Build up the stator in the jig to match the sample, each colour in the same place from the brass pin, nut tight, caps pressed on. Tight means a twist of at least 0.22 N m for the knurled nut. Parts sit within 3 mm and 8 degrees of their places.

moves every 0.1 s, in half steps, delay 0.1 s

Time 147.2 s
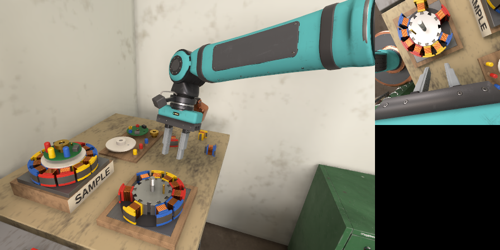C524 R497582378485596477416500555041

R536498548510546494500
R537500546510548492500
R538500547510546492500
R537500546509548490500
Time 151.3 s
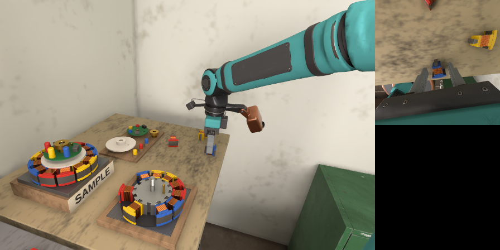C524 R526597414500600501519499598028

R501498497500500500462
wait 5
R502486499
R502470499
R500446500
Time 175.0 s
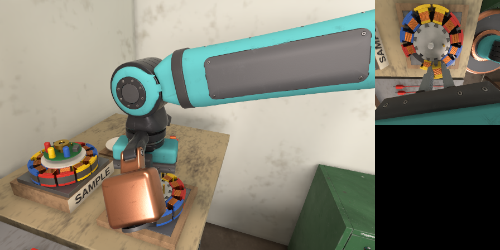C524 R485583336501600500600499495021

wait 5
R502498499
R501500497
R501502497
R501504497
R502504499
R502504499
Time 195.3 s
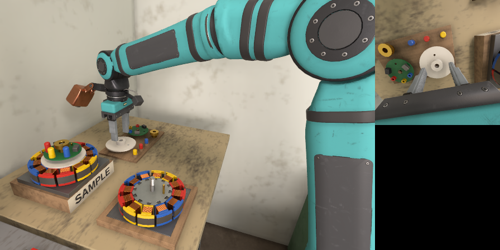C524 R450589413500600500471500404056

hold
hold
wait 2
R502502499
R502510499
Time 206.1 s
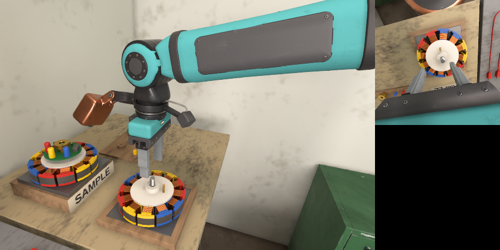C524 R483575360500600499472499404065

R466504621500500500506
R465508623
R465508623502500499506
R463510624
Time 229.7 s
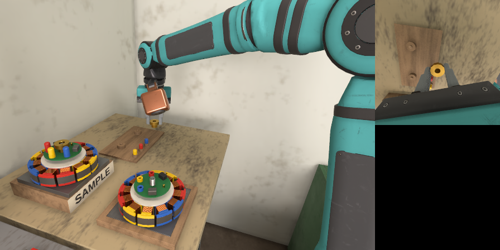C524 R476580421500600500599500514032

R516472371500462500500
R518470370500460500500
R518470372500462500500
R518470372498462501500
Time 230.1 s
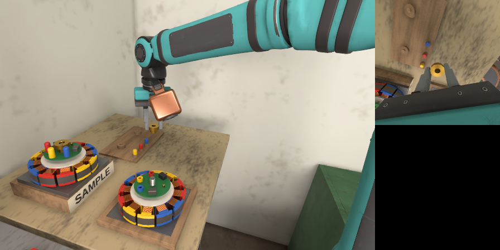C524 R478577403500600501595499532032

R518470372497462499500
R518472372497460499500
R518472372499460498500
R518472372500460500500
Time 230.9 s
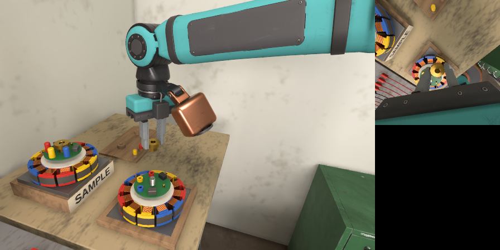C524 R484570361500600501573499568032

R513514419498482501500
R507522441
R503524464500494500500
R499524481
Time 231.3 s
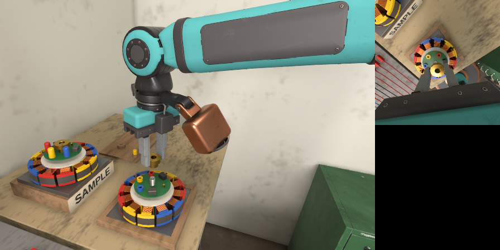C524 R485573351500600501567499574032

R499518492
R499512498
hold
hold
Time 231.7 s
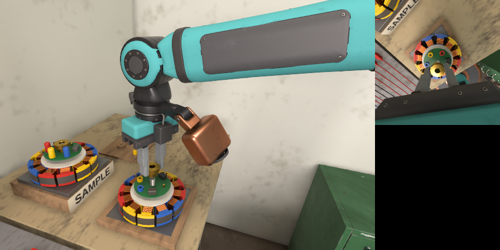C524 R485575350500600501567499574032

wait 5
R502498499
hold
hold
hold
R502498499
hold
hold
hold
R502500499
R502502499
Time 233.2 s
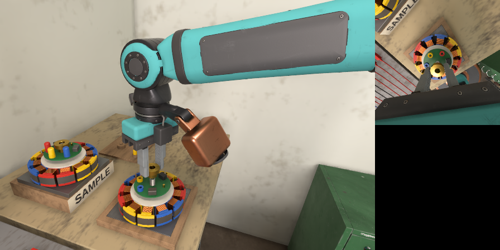C524 R485576350500600501567499574032

R502504499
R502504499
R502506499
R502506499
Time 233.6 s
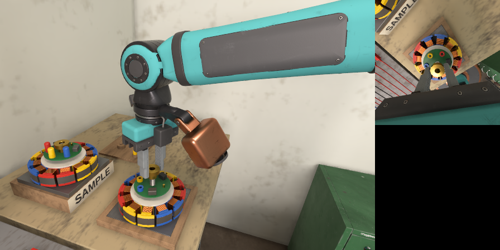C524 R485577350500600501567499574032

R502506499
R501506497
hold
R502502499
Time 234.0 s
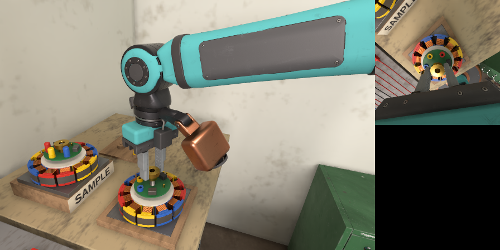C524 R485578350500600501567499574032

R502500499
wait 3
R502500499
R502502499
R502504499
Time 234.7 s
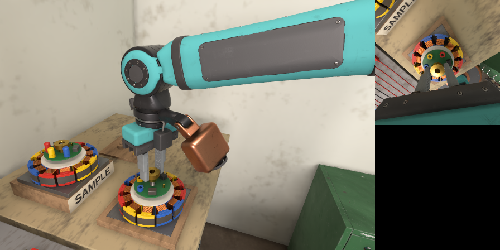C524 R485579350500600501567499574032

R502504499
hold
R502502499
hold
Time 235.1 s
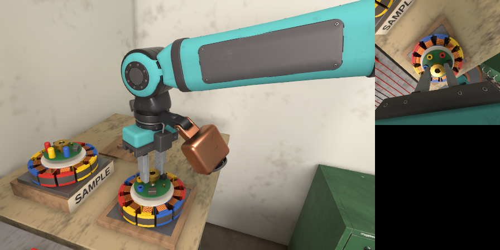C524 R485580350500600501567499574032

hold
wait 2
R500500500
R500502500
hold
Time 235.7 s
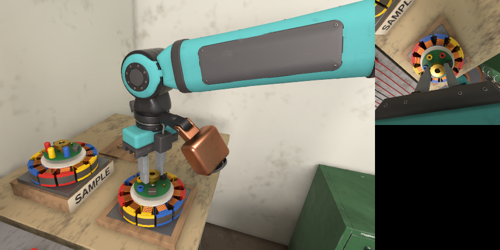C524 R485580350500600501567499574032

R502502499
hold
hold
hold
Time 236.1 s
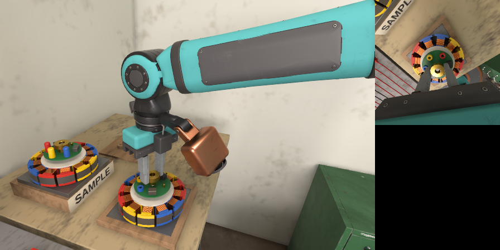C524 R485580350500600501567499574031

R502504499
hold
R502506499
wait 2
R501504497500512500500
R502504499500524500500
R502502499500544500500
R502504499500560500500
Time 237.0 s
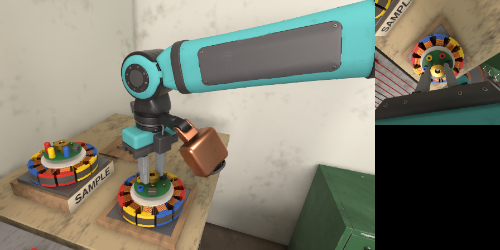C524 R485580350500600501572499569031

R502504499500580500500
R502504499500594500500
R502504499500604500500
R504504499500608500500
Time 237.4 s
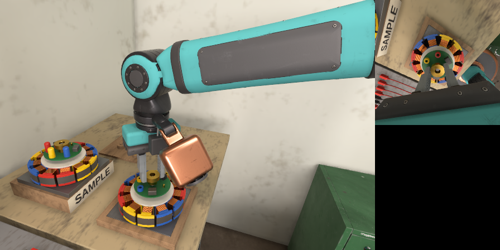C524 R485581350501600501596499527031

R504504499500610500500
R504504499500610500500
R504504499500610500500
R504504499500610500500
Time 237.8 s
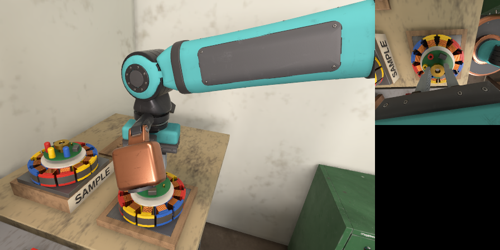C524 R486581350501600500597499476031

R503504497500610500500
R503504497500610500500
R503504497500610500500
R501504497500610500500
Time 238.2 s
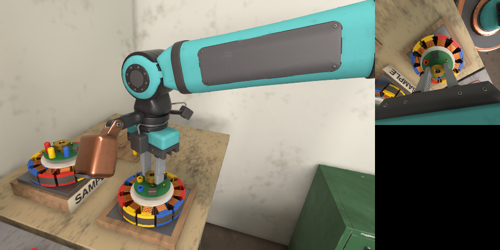C524 R486581350501600500567499426031

R501504497500610500500
R501504497500610500500
R501504497500610500500
R501504497500610500500
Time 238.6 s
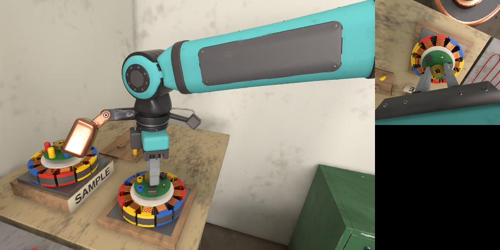C524 R486581350501600499507499400031

R501504497500610500500
R501504497500610500500
R501504497500610500500
R501504497502610499500
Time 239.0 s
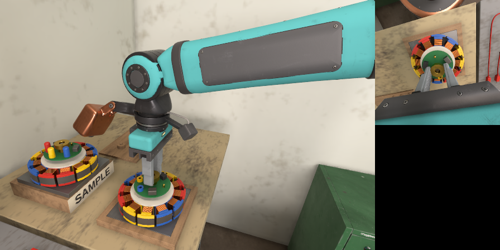C524 R486581350500600499456499410031

R501504497502610499500
R501504497500610500500
R501504497500610500500
R501504497500608500500
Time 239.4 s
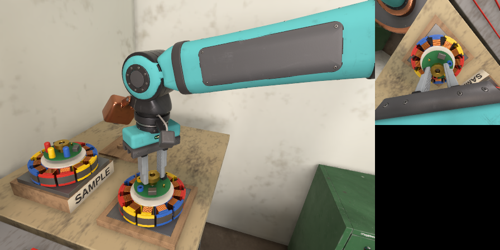C524 R486581349499600499414499450031

R502504499502600499500
R502504499502588499500
R502504499500570500500
R502504499500552500500
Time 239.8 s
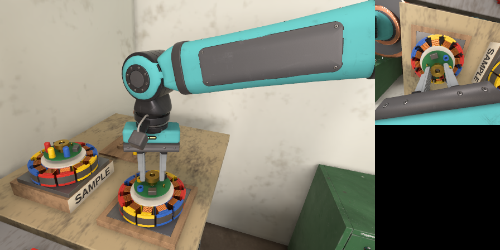C524 R486581349499600500400499500031

R502504499500536500500
R502504499500522500500
R502504499500512500500
hold
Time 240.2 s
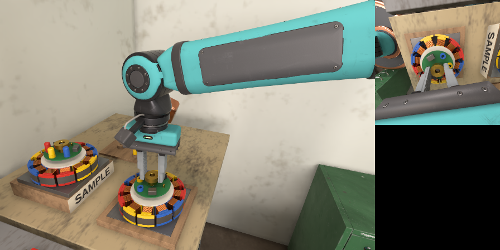C524 R486581349499600500402499520031

hold
hold
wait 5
R502502499500512500500
R502502499500526500500
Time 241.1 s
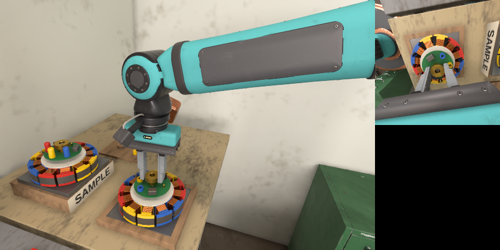C524 R486581349499600500402499521031

R502502499500544500500
R502502499500560500500
R502502499500576500500
R502502499500590500500
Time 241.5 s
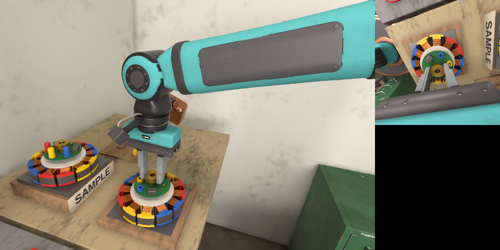C524 R486581349499600500410499544031

R502500499499600498500
R502500499499604498500
R502500499499606498500
R502500499500606500500
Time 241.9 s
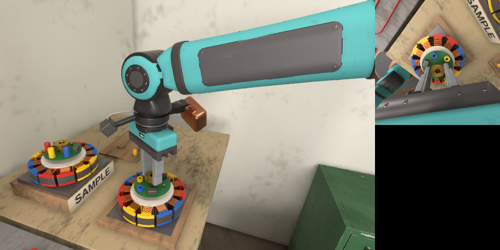C524 R485581349499600500444499583031

R502500499500598500500
R502500499500586500500
R502500499499566498500
R502498499499548498500
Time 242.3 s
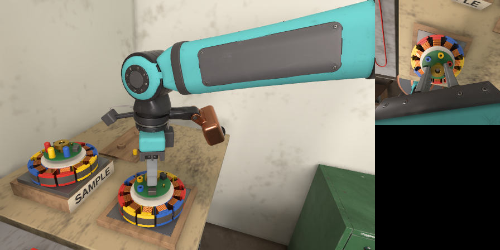C524 R485581349500600501493499600031

R502498499500532500500
R502500499500520500515
R502500499500512500512
hold
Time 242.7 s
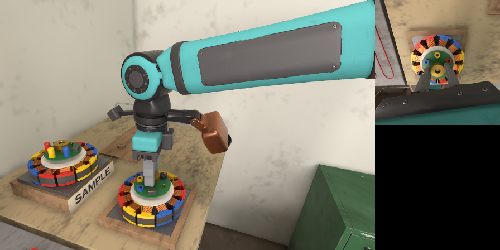C524 R485581349500600501511499599046

hold
hold
hold
R502498499500484500500
R501498497500468500500
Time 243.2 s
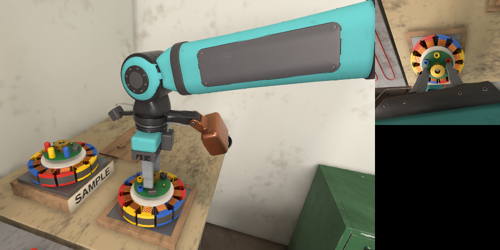C524 R485581349500600501513499599043

R501498497500444500500
R501498497500424500500
R501498497500400500500
R502498499500382500500
